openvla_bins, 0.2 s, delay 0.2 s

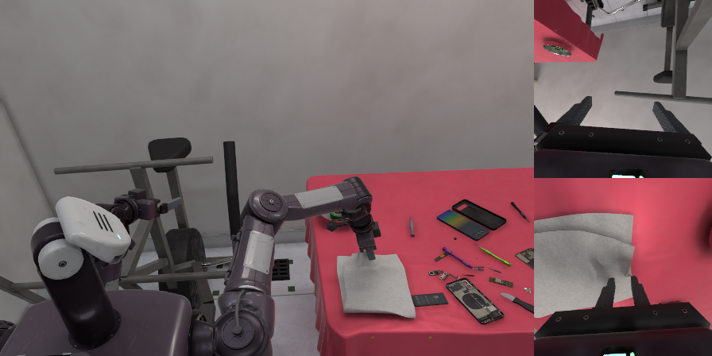R 320 228 1267, 35 71 61, 2 -65 76, 28. L -305 59 1156, 35 -17 92, -93 -12 34, 110. Camera 940, -9 -84 -53

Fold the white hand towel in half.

115 122 108 132 115 145 72 128 128 128 128 128 128 255
